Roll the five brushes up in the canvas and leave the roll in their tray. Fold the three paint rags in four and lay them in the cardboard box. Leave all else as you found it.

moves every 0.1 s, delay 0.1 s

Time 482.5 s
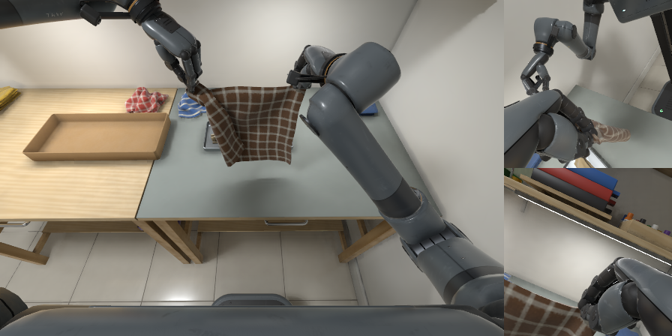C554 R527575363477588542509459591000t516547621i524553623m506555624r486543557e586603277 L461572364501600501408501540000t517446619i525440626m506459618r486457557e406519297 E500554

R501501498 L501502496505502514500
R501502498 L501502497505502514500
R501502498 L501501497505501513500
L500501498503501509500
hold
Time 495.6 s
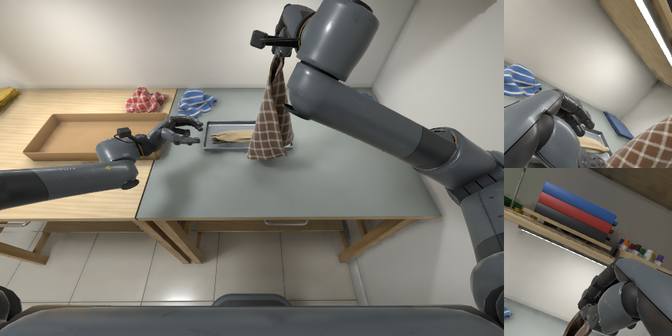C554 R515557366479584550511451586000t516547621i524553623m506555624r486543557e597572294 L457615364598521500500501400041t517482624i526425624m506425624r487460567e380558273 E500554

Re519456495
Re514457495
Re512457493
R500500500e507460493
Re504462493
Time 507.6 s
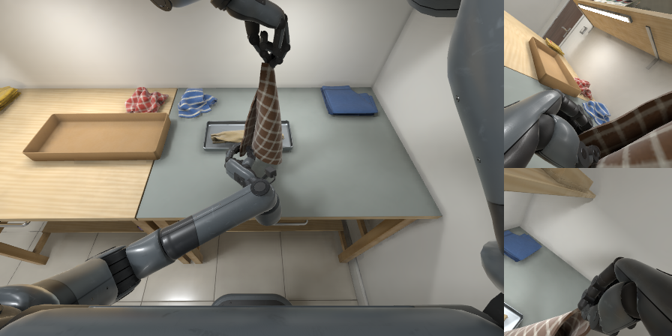C554 R509561365514599499599486502000t515547621i524553623m506556625r486543557e533502298 L494628358520518596598501479010t517466623i525439624m506439624r487460567e431615268 E500554

Lt501490497i500504498m500504498r500500499
Lt503479491i499512496m500510496r500500497
L501500500t504471485i499516493m500515492r500500497
Lr500500497
L501500500t504471485i499517493r500500497
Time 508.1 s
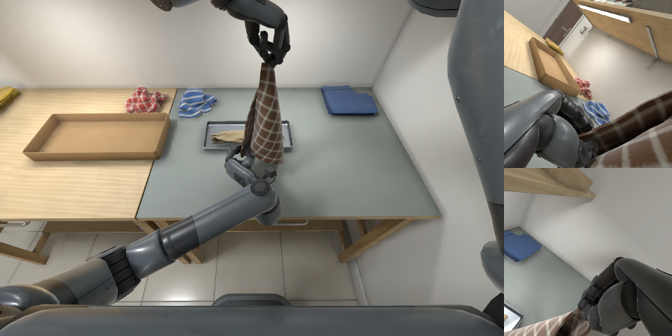C554 R509561365514599499599486502000t515547621i524553623m506557625r486543557e533502298 L494628358520518596598501479000t518459621i525442624m506444622r487460563e431615268 E500554

hold
Lm500513493r500500497
Lt504471485i498518492m500514493
Lr500499497
hold
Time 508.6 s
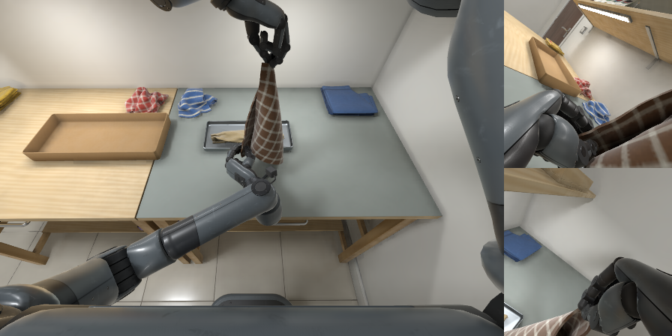C554 R509561365514599499599486502000t515547621i524553623m506557625r486543557e533502298 L494629358520518596598501479000t518459621i525441624m506444623r487460559e431615268 E500554

hold
Lr500499499
hold
Lr500499499
hold
Lr500499500
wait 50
Le496494512
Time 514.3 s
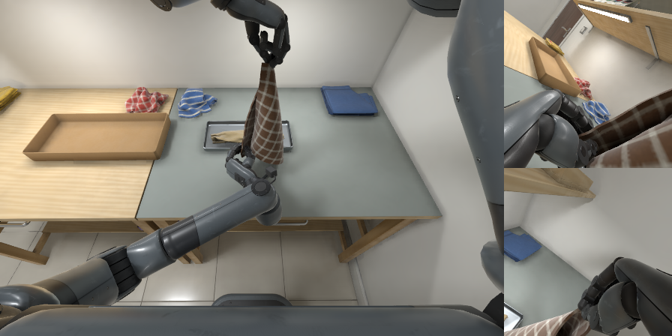C554 R509561365514599499599486502000t515547621i524553623m506556625r486543557e533502298 L494629358520518596598501479000t517459621i525441624m506445623r486457557e431615268 E500554

Le491485526
Le490479533
L500500501e493477533
L501500500500500500500e496475532
Le498474531
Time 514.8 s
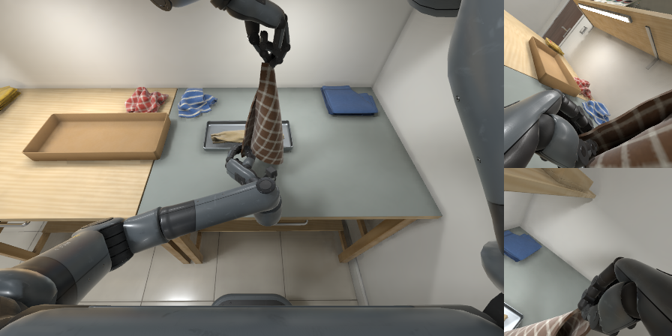C554 R509561365514599499599486502000t515547621i524553623m506556625r486543557e534502297 L494629358520517596598501479000t517459621i525441624m506445623r486457557e427607280 E500554

R501499499500498500500 L498499500500501500500e496477525
R501500499501493499500 L495497502499506500500e485485510
R501499499503488499500 L493495503499512501500
R501499498503486499500e510483490 L492494502499514501500
R502499498503486499500 L491494502499514501500i498519493
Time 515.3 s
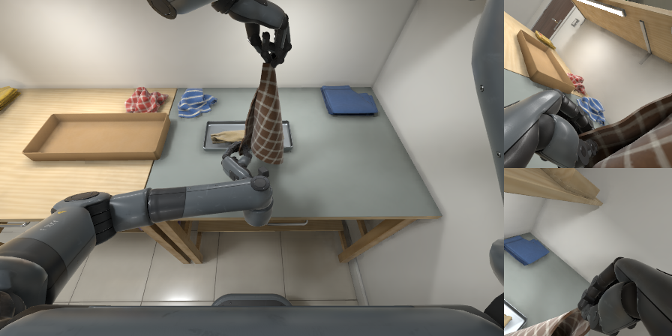C554 R509561365515599503598485514000t515547621i524553623m506556625r486543557e536499296 L493627359531518593595502468000t517459622i525442624m506445623r486457557e421597289 E500554

R502500499503486499500 L492495503499514501500
R503500500503486499500 L493496503500515501500t504470484
R503500500503486499500 L493495503500515500500i498519492m500514493
R503499499503486499500 L492495503499514500500t504469484
R503500498503486499500 L492494503499514501500m500514493
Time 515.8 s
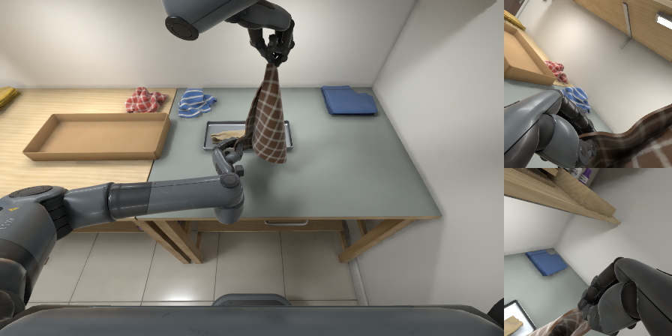C554 R511561366515598512591481538000t515547621i524553623m506556625r486543557e542491291 L489625360554519582583502444000t517460622i524442625m506445623r486457557e406588287 E500554

R503500498503486499500 L493495504500514501500m500514492e478476498
R503500499503486499500 L493495504500514501500t504468483m500515492
R503499500503486499500e513490490 L493494504499514501500
R503499499503486500500 L493494503499515501500
R502500498503486500500 L492495504499515501500
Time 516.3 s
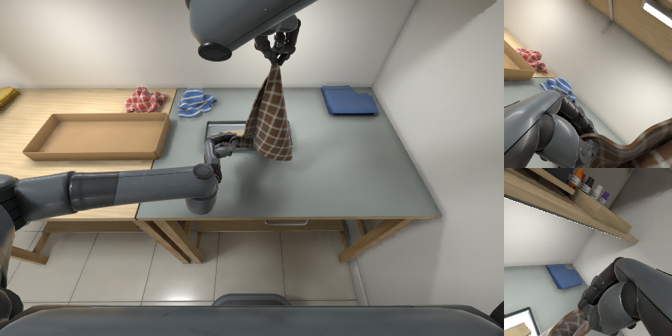C554 R513561366513597521577477559000t515547621i524553623m506556625r486543557e550486287 L485622362573521565566502425000t517460622i524443625m506446623r486457557e395576285 E500554

R502500499503486499500 L492495504499514501500i498519492
R503500500503486499500 L493495504500514501500
R503500500503486499500 L493495504500514501500
R503500499503486499500e523501497 L492495504499514501500
R503500499503486499500e527505500 L493494504499514500500
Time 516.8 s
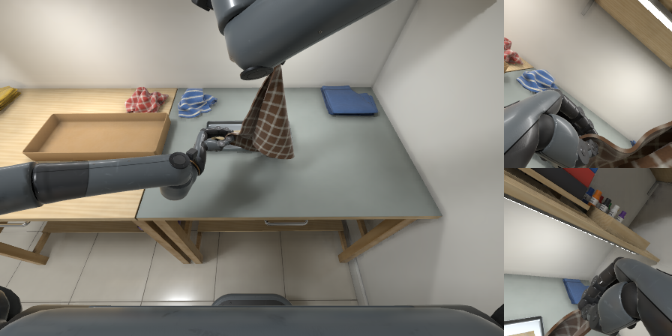C554 R514561366508595529559472576000t516547621i524553623m506556625r486543557e560484283 L482619363587523544544502410000t517460622i524443625m506446623r486457557e388567282 E500554

R503501499503486499500 L493495503499514500500
R503500499503486500500 L494495503499514501500
R503500499503486500500e527507498 L494495503500514501500
R503500499503486499500e530512501 L494494504500514500500
R503500500503487499500 L498495503500515500500
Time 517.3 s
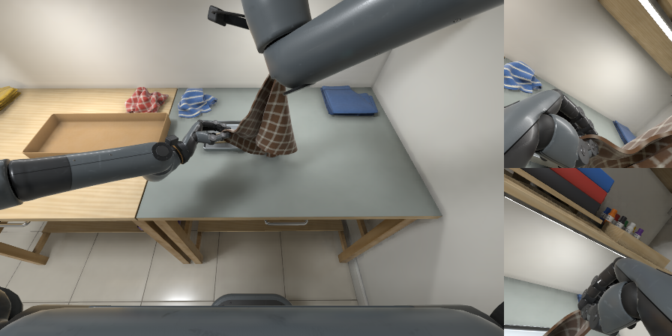C554 R515561366501593536537467587000t516547621i524553623m506556625r486543557e573486282 L478617365595524519519502402000t518460622i524443625m506446623r486457557e384563278 E500554

R503500501502490500500e521510499 L503495502500513500500
R502500500502491500500t506527485 L494498503499507502500
R501500499502492500500e518511501 L487500504499505502500
R503500499501494499500 L492495503501505501500e511529486
R505501500501497500500 L497494500501502503500e502507495
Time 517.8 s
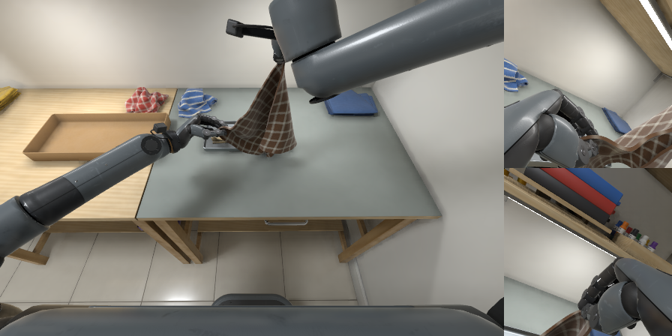C554 R516561367495592539521463590000t516548621i524553623m506556625r486543557e585492282 L475615366596526501501500400000t518461622i524443625m506446623r486457557e387585266 E500554

R507500501i499485493 L499490501502499506500e493488502
R507500500500499501500e512508499 L498489500503498507500e491483503
R507501500e514511500 L498487499503498507500e494490500
R508502501500498500500e513511500 L499487499502498508500e499502495
R508502501500498500500e512508499 L499487500502498509500e502508493
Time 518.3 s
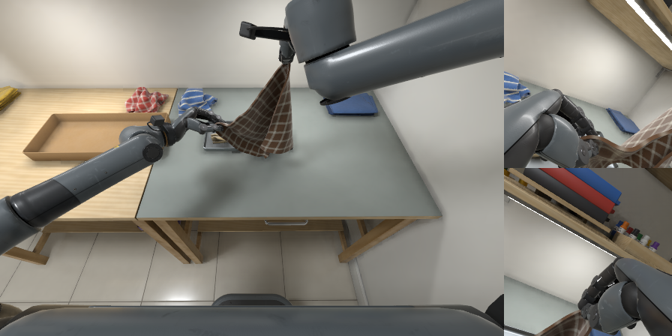C554 R520562367494592539518462591000t516548621i524553623m506556625r486543557e590495281 L474610366593537504503504400000t518460622i524443625m506446623r486457557e385583265 E500554

R508502500 L497486500503498510500e503508494
R508502500500498500500 L497484500504498510500e502506496
R508502500 L497484500503497511500e501504498
R508503500500498501500 L497483500503497511500i498519491
R508503500500498501500 L497482500503497511500t504467483
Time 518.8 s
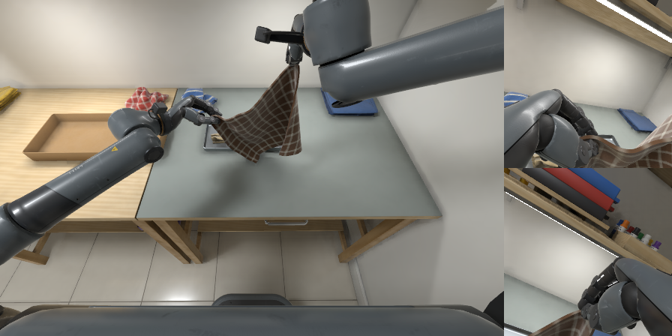C554 R524563367492592539515462591000t516548621i524553623m506556625r486543557e596498280 L472602366583554511506510401000t518460622i524443625m506446623r486457557e386586262 E500554

R508503500e511510498 L497482500503497512500
R507503500500498500500e512512499 L497482500504497512500
R506504500500498501500e510510498 L497483499504497512500
R506504500500498501500 L497483500503497513500
R506504500500498500500 L497482500503498513500
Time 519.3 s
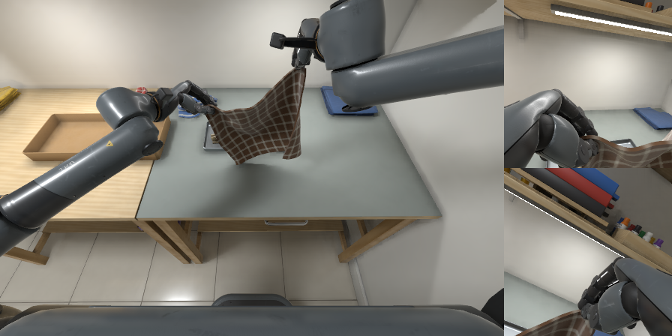C554 R527565368490592539512463592000t516548621i524553623m506556625r486543557e601503278 L470594366569570519509518402000t518460622i524442625m506446623r486457557e385584264 E500554

R506504500500498500500 L497482499503498512500
R506504500500498501500 L497483499504497512500
R506504500500498501500 L497483499503497512500
R505504501500498500500 L497483499503497512500
R505505501500498500500 L496483499503497512500
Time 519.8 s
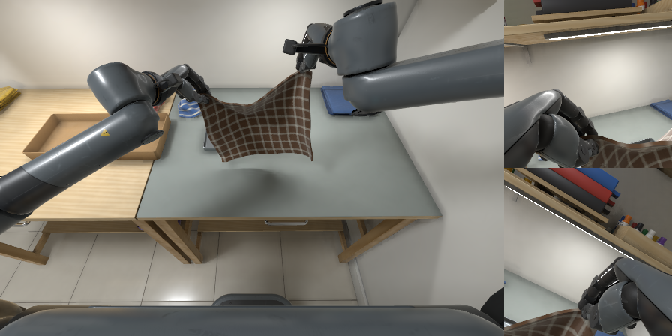C554 R530567368488592538509463592000t516548621i524553623m506556625r486543557e605506276 L467584366550582527509526404000t518460622i524442625m506446624r486457557e384578269 E500554

R504505500 L497484500503498511500i498520491
R503505500500499501500 L497485501503498511500
R503505500500498501500 L497486500503498510500
R503505501 L498487500503498510500
R502504500500499500500 L498488500502498509500
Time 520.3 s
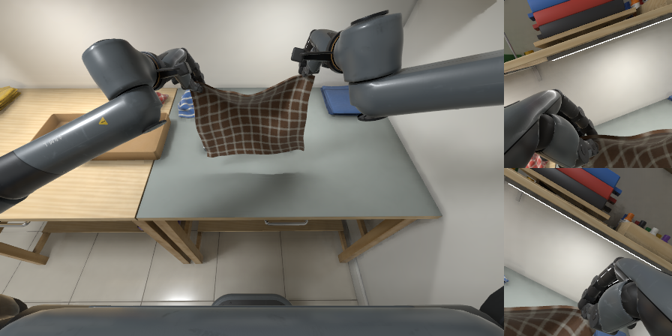C554 R532570368486592538507463593000t516548621i524553623m506556625r486543557e607508275 L465576367531589534507533406000t518460622i524442625m506445624r486457557e385572274 E500554

R501503500500499500500 L498488500502498508500
R500504500500498500500 L498490500502498508500
R500504500 L499491500502498507500
L499494500501499505500m500516491
R500501500
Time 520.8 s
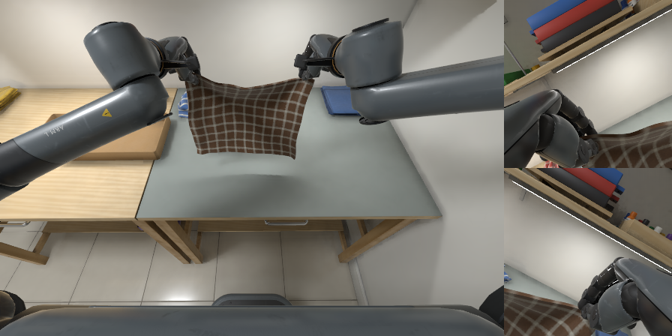C554 R533572368485592537505463593000t516548621i524554623m506556625r486543557e608509275 L464571367517591538506537407000t518460622i524442625m506445624r486457557e386568279 E500554

hold
L500500499
hold
hold
hold
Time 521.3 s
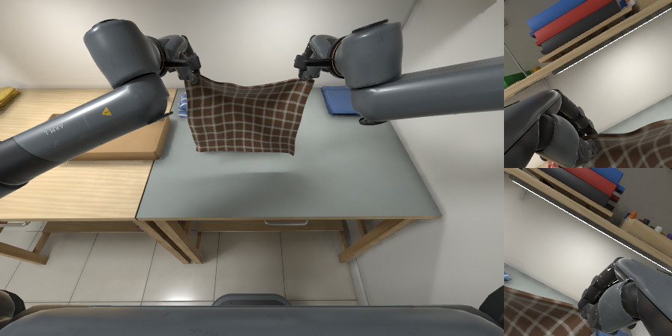C554 R533572368485592537505463593000t516548621i524554623m506556625r486543557e608510275 L464571367516591538505537407000t518460622i524442625m506445624r486457557e386568279 E500554

hold
hold
hold
hold
hold
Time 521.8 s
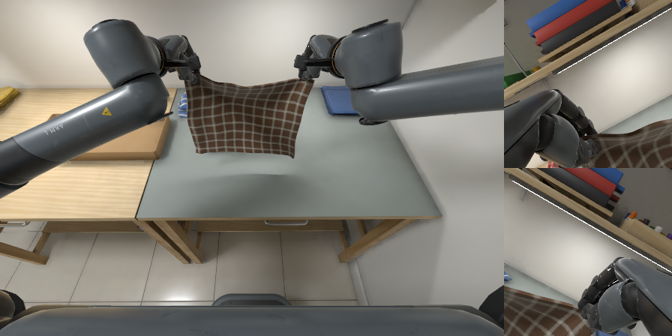C554 R533572368485592537505463593000t516548621i524554623m506556625r486543557e608510275 L464571367516591538505537407000t518460622i524442625m506445624r486457557e386568279 E500554

hold
hold
hold
hold
hold
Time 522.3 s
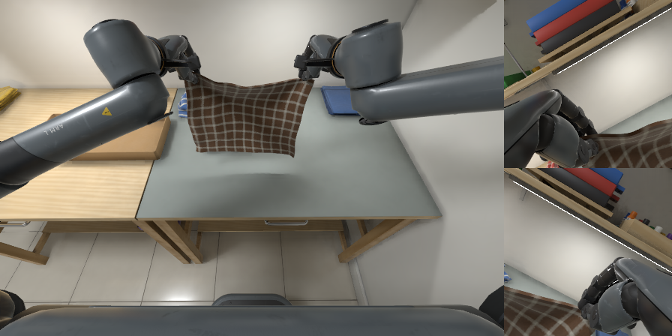C554 R533572368485592537505463593000t516548621i524554623m506556625r486543557e608510275 L464571367516591538505537407000t518460622i524442625m506445624r486457557e386568279 E500554

hold
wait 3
E504500
E520499
E547497
E579494
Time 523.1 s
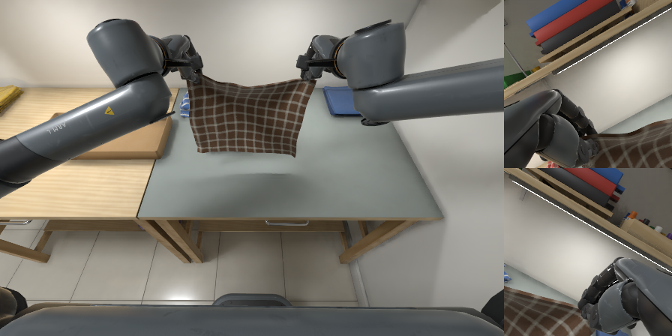C554 R536572368486592538507463593000t516548621i524554623m506556625r486543557e608510273 L467571367517591537503537407000t518460622i524442625m506445624r486457557e387568282 E501554

E610492
E634491
E651490
E658489
E656489
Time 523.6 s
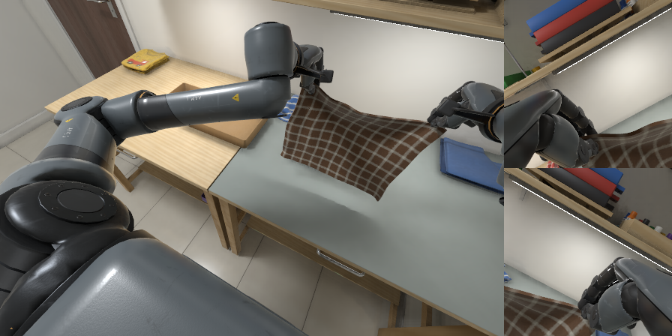C552 R604573326509592539556463574000t516548621i524554623m506556625r486543557e614510207 L546571363535591522453537420000t518460622i524442625m506445624r486457557e433568334 E534552

E644490
E624492
E596494
E563496
hold
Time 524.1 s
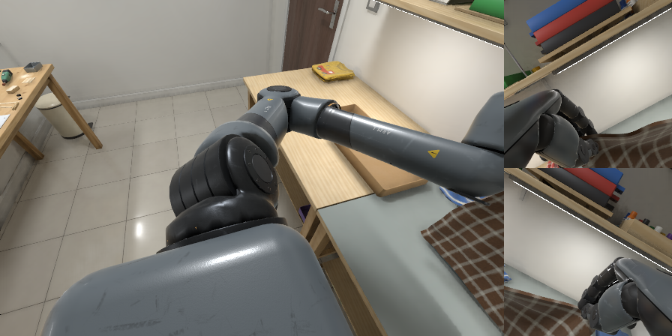C549 R641574230533592523591463517000t516548621i524554623m506556625r486543557e568511135 L623572297540591493411537473000t518460622i524442625m506445624r486457557e520569351 E577549

hold
hold
hold
hold
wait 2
E492500
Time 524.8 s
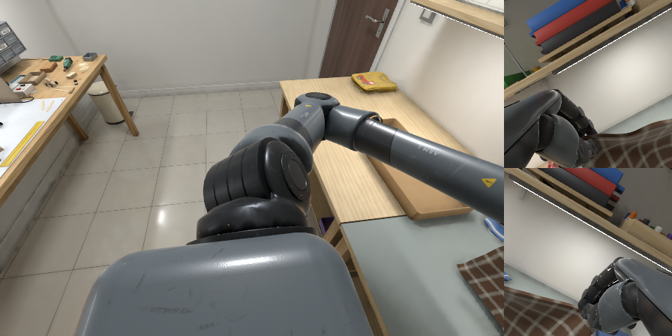C549 R640574213535592519593463506000t516548621i524554623m506556625r486543557e556512128 L630573282539591488409537484000t518460622i524442625m506445624r486457557e534569348 E583549

E473502
E443504
E411506
E383508
E361509
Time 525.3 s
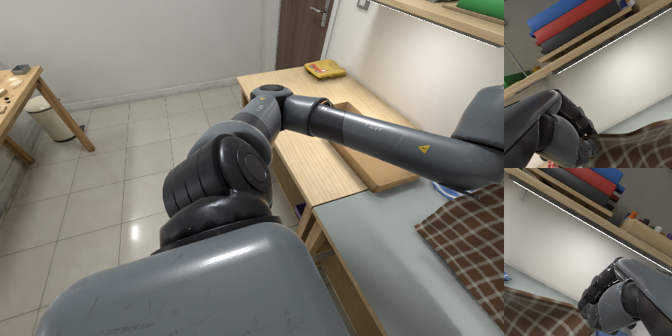C550 R639574250529592527588463530000t516548621i524554623m506556625r486543557e580511146 L612572313541591499416537461000t518460622i524442625m506445624r486457557e503569353 E568550

E346510
E341511
E346511
E361510
E384508
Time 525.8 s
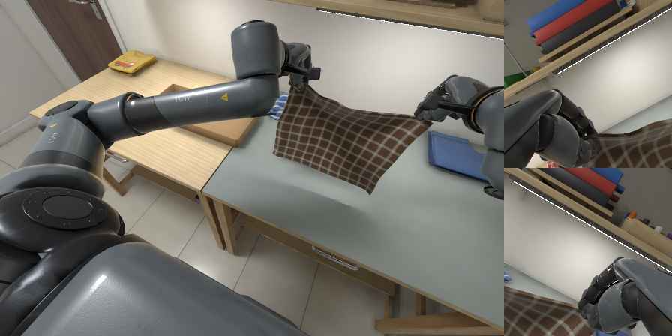C553 R582573346500592540539463584000t516548621i524554623m506556625r486543557e616510231 L517571370529591529470537412000t518460622i524442625m506445624r486457557e413568318 E522553

E414506
E447503
hold
hold
hold
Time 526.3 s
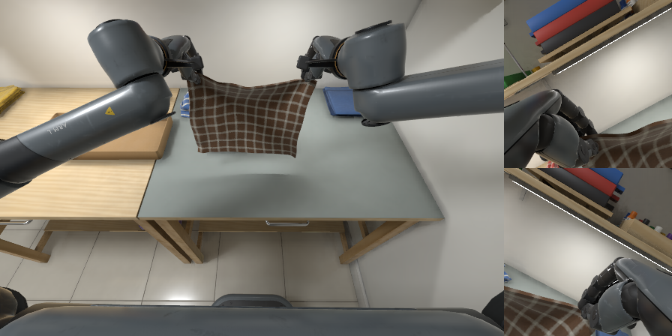C554 R534572368486592537505463593000t516548621i524554623m506556625r486543557e608510275 L464571367516591538505537407000t518460622i524442625m506445624r486457557e387568280 E500554

hold
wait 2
R501494500499500500500 L500494500499500500500
R501488501498500499500 L499488500498500501500
R501485501497499498500e499496497 L499485500497500502500
R500486500497499498500e500497497 L499485500497500502500
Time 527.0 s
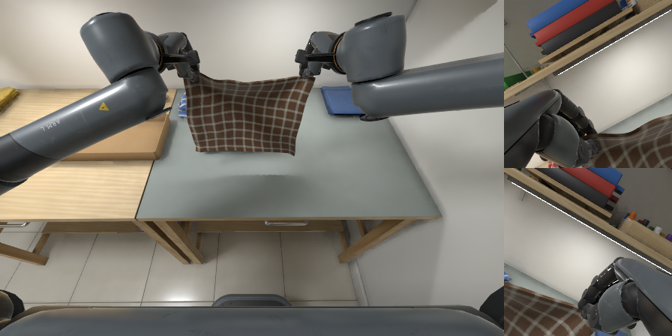C554 R533570368486592536505464593000t516548621i524554623m506556625r486543557e607509275 L463568367516592536505536407000t518460622i524442625m506445624r486457557e387566280 E500554

R501487500497500498500 L499485500497501502500e501487506
R501488500497500499500 L499487500497501501500e501488505
R500492500 L499492500
hold
R500499500 L500500500500500501500
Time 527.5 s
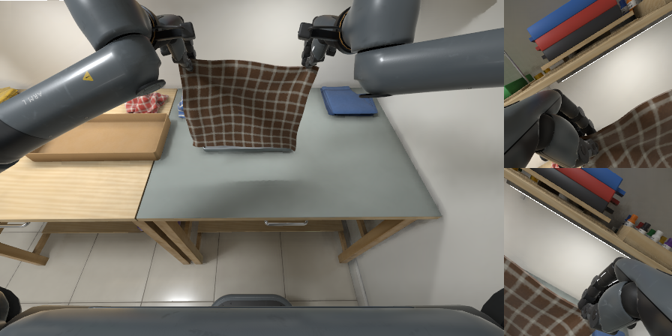C554 R533564368488594531503469595000t516548621i524554623m506556625r486543557e607506273 L463562367514594532504531405000t518460622i524442625m506445624r486457557e387561283 E500554

L500500500
hold
hold
B500500503
B500500509
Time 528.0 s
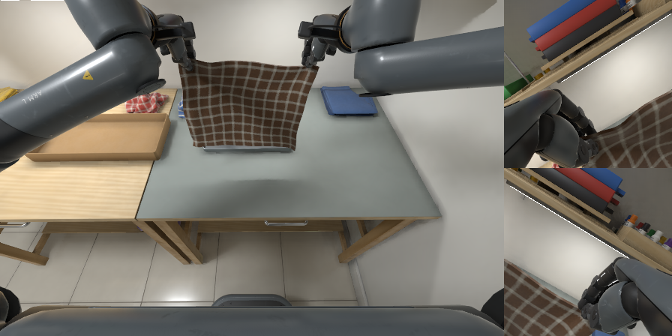C554 R533564368488594531503469595000t516548621i524554623m506556625r486543557e607506273 L463562367513594532503531405000t518460622i524442625m506445624r486457557e387561283 E500554

B500500518
B500500526
R498500500 L498500500 B500500532
B500500538
R499499500500499499500 B500500544
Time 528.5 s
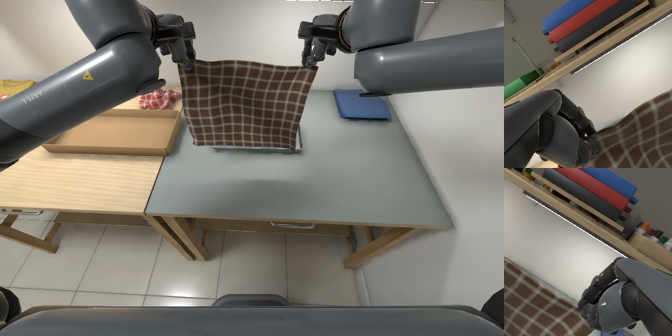C554 R533564368487594531503469595000t516548621i524554624m506556625r486543557e607506273 L463562367513594532503531405000t518460622i524442625m506445624r486457557e387561283 E500554

B500500550
R499500499500500500500 L499499499 B500500555
B500500560
B500500565
R499499500 B500500570
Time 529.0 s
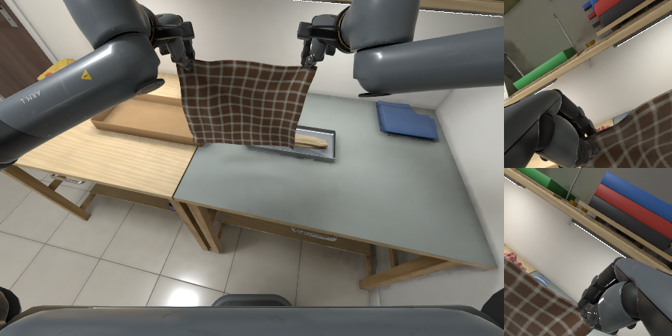C554 R533564368488594531502469595000t516548621i524554624m506556625r486543557e607506273 L462562367513594532503531405000t518460622i524442625m506445624r486457557e387561283 E500554

Ri499484493 L499500499 B500500574
B500500578
B500500580
B500500583
Rt506526485 B500500585
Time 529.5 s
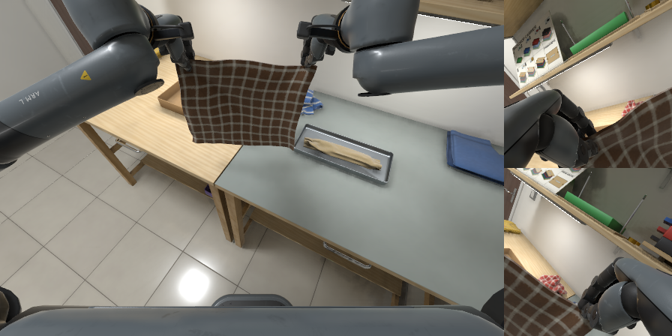C554 R533564368488594531502469595000t516549620i524554624m506555624r486543557e607506273 L462562366513594532503531405000t517460622i524442625m506445624r486457557e387561283 E500554

L499500500500499500500 B500500586
L499500500 B500500586
B500500586
B500500587
B500500585
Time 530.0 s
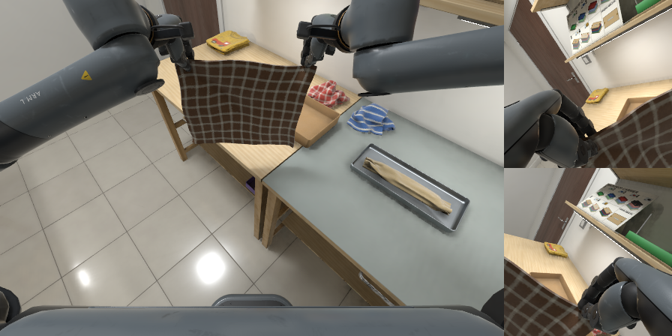C554 R533564368488594531502469595000t516549620i524554624m506555624r486543557e607506273 L462562367513594532504531405000t517460622i524442625m506445624r486457557e387561283 E500554

B500500584
B500500581
B500500578
B500500574
L501499499 B500500570
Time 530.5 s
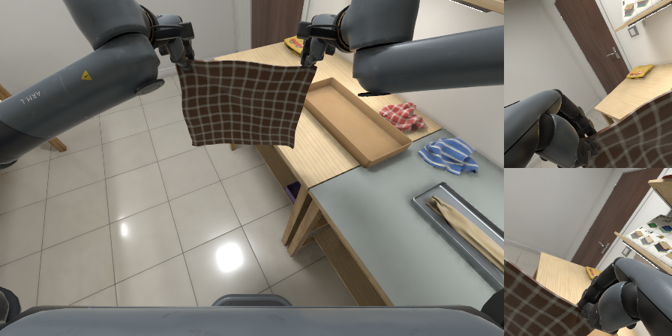C554 R533564368488594531502469595000t516549620i524554624m506554624r486543557e607506273 L462562367513594532504531405000t516460622i524442625m506445624r486457557e387561283 E500554

B500500566
Lt506467483 B500500561
B500500556
L501500500 B500500550
B500500544
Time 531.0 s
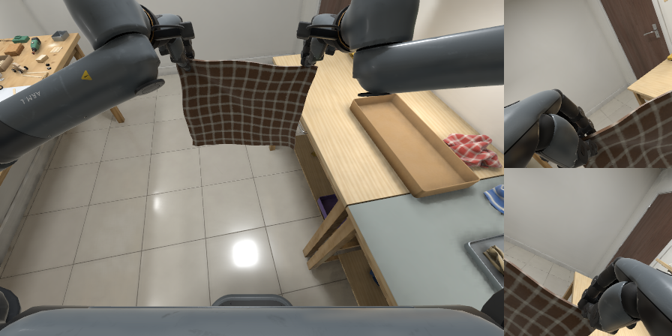C554 R533564368488594531502469595000t516549620i524554624m506554624r486543557e607506273 L462562367513594532504531405000t516460622i524442625m506445624r486457557e387561283 E500554

Lt506467482 B500500538
R502500500 B500500531
L501499500 B500500524
B500500517
R502500499 L502500500500501500500 B500500511
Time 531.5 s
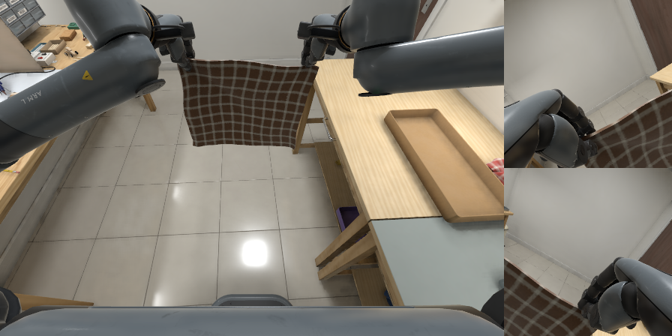C554 R533564369488594531502469595000t516549620i524554624m506554624r486543557e607506273 L462562367513594532504531405000t516460622i524442625m506445624r486457557e388561283 E500554

hold
B505500500
B513500499
B523500500
B531500500
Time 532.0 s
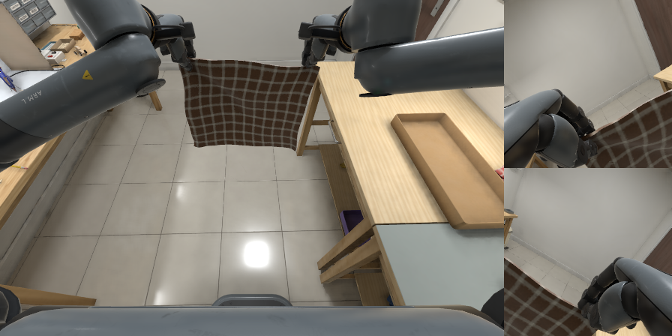C554 R533564369488594532502468595000t516549620i524554624m506554624r486543557e607507274 L463562367513594532503532405000t516460622i524442625m506445624r486457557e387561285 E500554

B539500500
B547500500
B553500500
B559500500
B563500500
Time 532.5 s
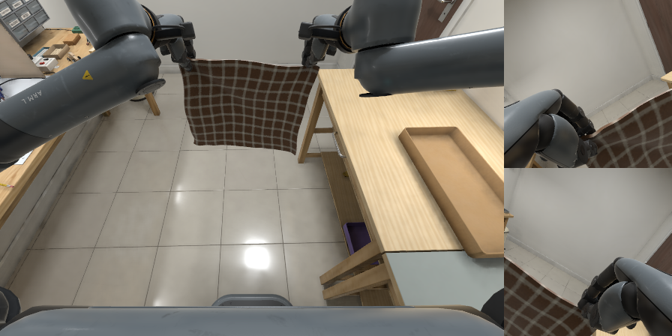C554 R533564369488594531502469595000t516549620i524554624m506554624r486543557e607507274 L463562367513594532503532405000t516460622i524442625m506445624r486457557e387561284 E500554

B567500500
B568500500
B569500500
B569500500
B568500500
